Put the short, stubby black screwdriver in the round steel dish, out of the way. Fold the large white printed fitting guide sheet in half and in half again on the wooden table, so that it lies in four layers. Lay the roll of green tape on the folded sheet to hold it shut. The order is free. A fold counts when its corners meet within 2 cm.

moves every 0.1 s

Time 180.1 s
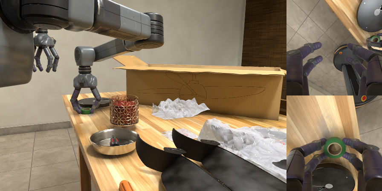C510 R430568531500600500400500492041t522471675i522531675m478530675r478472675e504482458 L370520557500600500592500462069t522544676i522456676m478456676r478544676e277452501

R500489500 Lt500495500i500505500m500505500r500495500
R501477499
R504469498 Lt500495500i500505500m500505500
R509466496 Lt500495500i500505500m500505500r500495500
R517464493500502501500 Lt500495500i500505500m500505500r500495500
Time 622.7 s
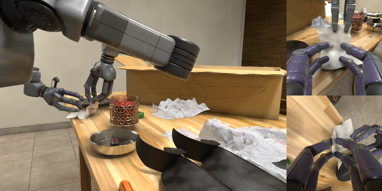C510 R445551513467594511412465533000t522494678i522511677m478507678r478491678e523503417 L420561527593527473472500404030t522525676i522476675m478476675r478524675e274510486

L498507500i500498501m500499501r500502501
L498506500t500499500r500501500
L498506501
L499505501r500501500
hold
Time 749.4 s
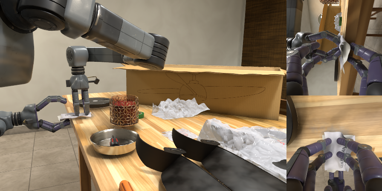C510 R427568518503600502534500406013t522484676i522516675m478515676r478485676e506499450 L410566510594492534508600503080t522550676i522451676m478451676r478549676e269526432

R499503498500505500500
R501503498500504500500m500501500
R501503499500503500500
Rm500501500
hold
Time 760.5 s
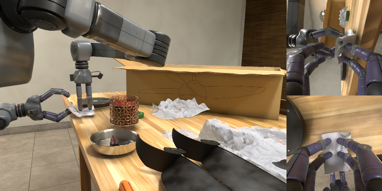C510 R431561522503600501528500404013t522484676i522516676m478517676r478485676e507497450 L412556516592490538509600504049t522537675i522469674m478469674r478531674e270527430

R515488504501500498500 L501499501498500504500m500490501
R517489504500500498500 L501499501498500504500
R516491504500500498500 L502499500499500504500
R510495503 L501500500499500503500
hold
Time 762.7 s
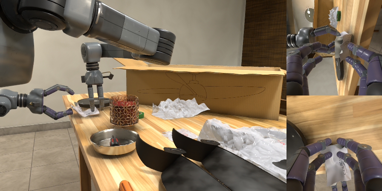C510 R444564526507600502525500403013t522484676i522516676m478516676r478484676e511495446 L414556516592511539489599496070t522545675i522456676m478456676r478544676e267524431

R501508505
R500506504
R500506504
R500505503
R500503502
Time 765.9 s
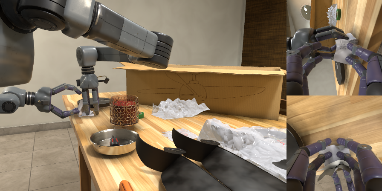C510 R439568523506600502514501401013t522484676i522516676m478515676r478484676e509498447 L421555518590515541486599494069t522544676i522456676m478456676r478544676e274531431

Lt500502500
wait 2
R501503499499500501500 L502501501
R501503499499500502500 L503502502500501500500t500502500
R502503499499500503500 L504502502500501501500
R502503499499500503500 L504502502499501502500
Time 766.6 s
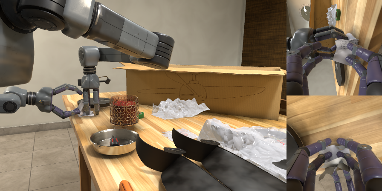C510 R439568523503600501514501401013t522484676i522516676m478516676r478484676e510498446 L423556518590516540485599494069t522544676i522456676m478456676r478544676e274532433

R502499499499500503500r500501500
R504495499m500502501 L502501501500500501500t501503500
R509490501500499501500 L502501501500500502500
R514486504500498500500m500499500 L502501501499500503500
R519486508500497500500r500499500 L503501501498500504500
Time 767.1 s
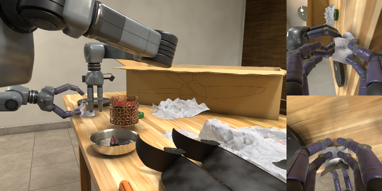C510 R444563524500600501516501401013t522484676i522516676m478517677r478485676e512497444 L424556519590520539481598492071t523545676i522456676m478456676r478544676e274532436

R522488510500496500500 L504501501497500505500t499501501
R524490510500494500500m500499499 L504501502497500506500
R523491510500493500500 L504501502497500507500
R519493509500494500500 L503501501498500506500
R513495507500494500500 L502501501499500504500
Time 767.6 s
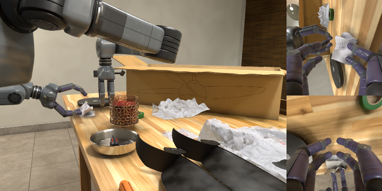C510 R455559530500600501527501404013t522484676i522516676m478515676r478484676e515493442 L426557519587532538471595488069t522544676i522456676m478456676r478544676e275533441

R506497503 L501501501499500502500
hold
Lt500503500
hold
hold
L502502501499500504500t500502500i500501500m500501500r500499500
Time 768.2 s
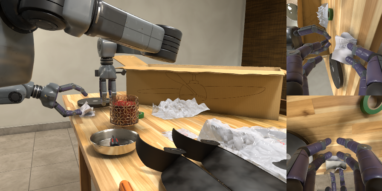C510 R456558530500600501529501404013t522484676i522516676m478515676r478484676e515493442 L426557520586534538469594487069t522544676i522456676m478456676r478544676e275533442

L504504501497500508500t500501500
L505505502496500509500t500496500i500506500m500506500r500494500
L504504502496500508500t500493499i500511499m500512499r500489499
L504504501497500508500t500490498i500516497m500516497r500486497
L504503501497500508500t500493499i500512498m500512498r500490498
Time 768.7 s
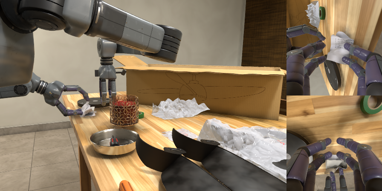C510 R456558530500600501529501404013t522484676i522516676m478515676r478484676e515493442 L428560520579549535455587481046t522533674i522468674m478469674r478531674e278534451

L503503501497500507500t500498500i500504500m500503500r500497500
L502503501497500506500t500505501i500494502m500493502r500507502
L501501500498500504500t500509502i500489502m500489502r500511502
L500500500t500510501m500490501r500510501
Lt500510502i500494501r500508501
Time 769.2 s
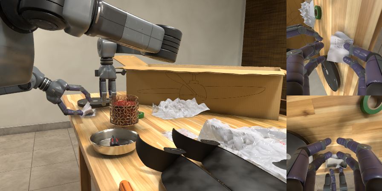C510 R456558530500600501529501404013t522484676i522516676m478515676r478484676e515493442 L429561521576556534449583477055t522535675i522461676m478461676r478537675e281536456

L500502500t500510501r500507500
Lt500510501r500506500
Lt500510502r500506501
hold
Lt500509501
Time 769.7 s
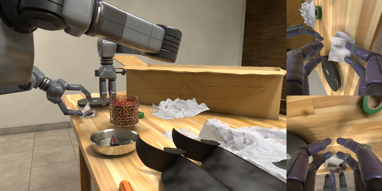C510 R456558530500600501529501404013t522484676i522516676m478515676r478484676e515493442 L429560521576556534449583478061t522540676i522460676m478459676r478541676e281536456

Lt500509501
hold
hold
R504500497500499500500t500498500i500502500m500503500r500498500 L498505500t500503500i500501500r500501500
R508500493500498500500t500496500i500504500m500505500r500496500 L497506499500500500500t500494499i500510498m500510499r500490498
R510500492500498500500i500504500r500496500 L497506499t500486497i500522495m500521496r500479495
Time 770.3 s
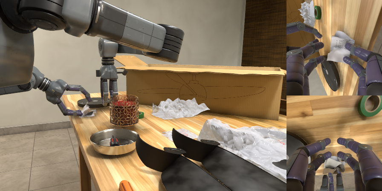C510 R459558528500600501531501405018t522481676i522518676m478518676r478482676e517492440 L428561520575556534448583478052t522536675i522465675m478464675r478534675e280535456

R510500492500498500500t500497500i500504500m500504500r500496500 L498506499500500499500t500478494i500532490m500532491r500470491
R509501492500498500500t500497500i500504500m500504500r500496500 L499504500t500479494i500528491m500528491r500473491
R510500492500498500500t500496500i500504500m500504500r500496500 L498502500501500499500t500485497i500518495m500518495r500483495
R509500491499498500500t500496500i500504500m500504500r500496500 L498502499t500512505i500479508m500482507r500519507
R510500491499498500500t500496500i500504500m500504500r500496500 L498502499501500499500t500514507i500473511m500481509r500520509
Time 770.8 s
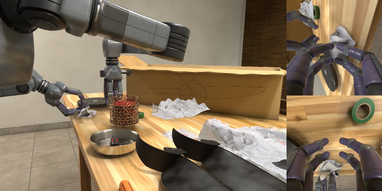C510 R464558523500600500535500406029t522476676i522524676m478524676r478476676e520492434 L427563520576555534450584478018t522520673i522483673m478484672r478517672e279535454

R510500492500498500500t500496500i500504500m500504500r500496500 L498503499t500514506i500471509r500517507
R510500492t500496500i500504500m500504500r500496500 L498504499500500499500t500506503i500496502m500496502r500504502
R509500492500498500500t500496500i500504500m500504500r500496500 L498505499t500499500i500512497m500507498r500497499
R509500493 L498506499500500500500t500494498i500523494m500515496r500490497
R505500496t500499500 L498506499t500487495i500529490m500524491r500481493
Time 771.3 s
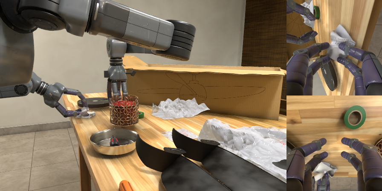C510 R469558519500600501537501407040t522470676i522529676m478529676r478471676e523491428 L426564520577554534451584479017t522518673i522482674m478483674r478516673e278534453

L498505499500500499500t500484494i500529488m500527489r500477491
L498503499t500486495i500521491m500521491r500480492
R500500500 L499502500t500492498i500510497m500512496r500487496
L501501501498500504500t500509505i500484507m500487506r500512506
L502500501498500505500
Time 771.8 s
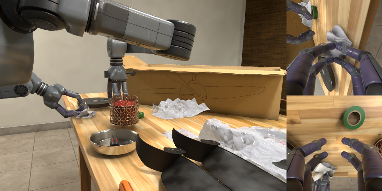C510 R469558519500600501537501407040t522470676i522529676m478530676r478471676e524491428 L426565520576556534449583478003t522513673i522491672m478490673r478510673e278534453

L501500500499500503500t500510504r500513504
Lt500508503m500494502r500510503
Lt500508503r500510503
L500500500500500500500t500508503r500510503
Lr500510502
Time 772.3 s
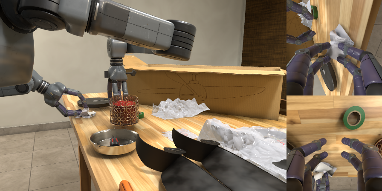C510 R469558519500600501537501407040t522470676i522529676m478530676r478471676e524491428 L427564520575557534448582478019t522519676i522481676m478481676r478518676e279534455

Lt500507502r500508502
Lr500507501
hold
L498503500
L495501501500502499500
L492499501500504497500t501504501
L492497501500505497500
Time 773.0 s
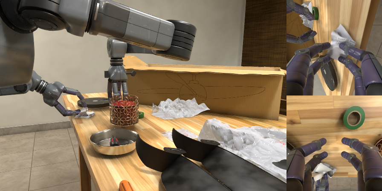C510 R469558519500600501537501407040t522470676i522529676m478530676r478471676e524491428 L425563520577555531449583479022t522522677i522481676m478481676r478522676e275531456

L493496501501507497500r500503501
L496496501501511497500t500501500r500501500
L497497501501514497500t500499500r500496499
L497498502500515497500t499498499r500495499
L497499502500514497500t499497499
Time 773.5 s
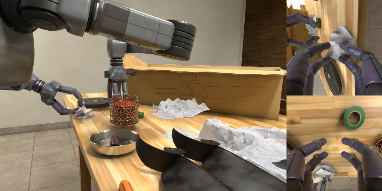C510 R469558519500600501537501407040t522470676i522529676m478530676r478471676e524491428 L423561520585550515451586491023t523522677i522481676m478481676r478522676e267513471

L497499502500513498500t499497499
L497499502500511499500t500498500
L497498502500510498500r500499500
L498498501500508498500
hold
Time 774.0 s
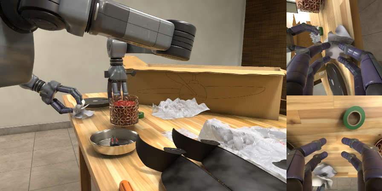C510 R469558519500600501537501407040t522470676i522530676m478530676r478471676e524491428 L422561521589547499453589501020t522520676i522481676m478481676r478520676e266500482

hold
hold
hold
R495500496500506500500t500498500i500502500m500502500r500498500
R489501492500513500500t500496500i500504500m500504500r500496500
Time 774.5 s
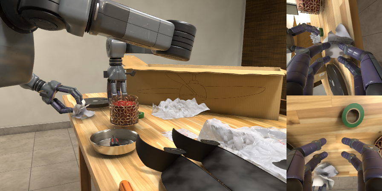C510 R468558518500600501531501405042t522469676i522530676m478530676r478470676e524491428 L422561520588547498453588501020t522520676i522481676m478481676r478520676e266500482

R487501491500515500500t500495500i500505500m500505500r500495500
R487501491500515500500t500497500
R487501491500515500500t500496500i500504500m500504500r500495500
R487502492500515500500i500504500m500504500
R487501492500515500500t500495500i500505500m500505500r500495500
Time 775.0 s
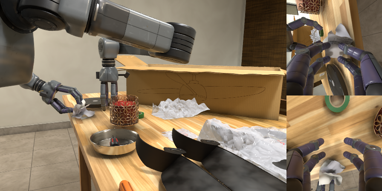C510 R460559513501600501502501400054t522463676i522537676m478537676r478463676e523493427 L422561520588547498453588501020t522520676i522481676m478481676r478520676e266500482

R487501491499514501500
R488501491499514501500t500495500i500505500m500505500r500495500
R488501491500515500500
R487501491500515500500t500495500i500505500m500505500r500495500
R487501491500514500500
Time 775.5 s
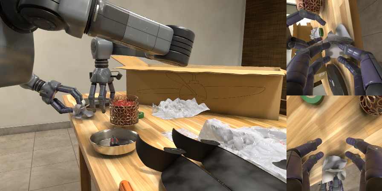C510 R453560508500600500474501404067t522457676i522543676m478543676r478457676e523495427 L422561520588547498453588501020t522520676i522481676m478481676r478520676e266500482

R488501492500514500500t500495500i500505500m500505500r500495500
R488501492499514500500
R492501495499509500500t500498500
hold
hold
hold
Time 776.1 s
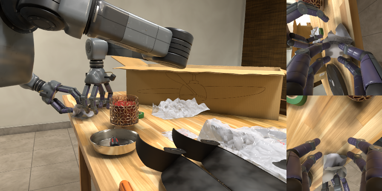C510 R449560506500600500458500409074t522453676i522547676m478547676r478453676e522496428 L422561520588547498453588501020t522520676i522481676m478481676r478520676e266500482

R499500498501501499500t500502500i500497500m500497500r500503500
R497500497502502498500t500508499i500488499m500489499r500512499
R496500496503502498500t500505500i500495500m500495500r500505500
R497501497503502497500t500505500i500495500m500495500r500505500
R497501497502502497500t500504500i500496500m500496500r500504500
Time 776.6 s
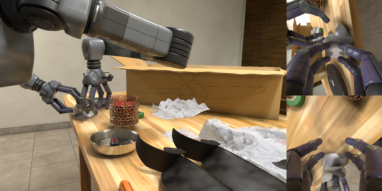C510 R448560504504600504455505411061t522459676i522540676m478540676r478460676e522496428 L422561520588547498453588501020t522520676i522481676m478481676r478520676e266500482

R496501497502502498500t500505500i500495500m500496500r500505500
R496501496502502498500t500505500i500495500m500496500r500505500
R496501496503503497500t500508500i500495500m500492500r500505500
R497501496503503497500t500505500i500495500m500496500r500505500
R497501496502502497500t500508500i500492500m500493500r500509500
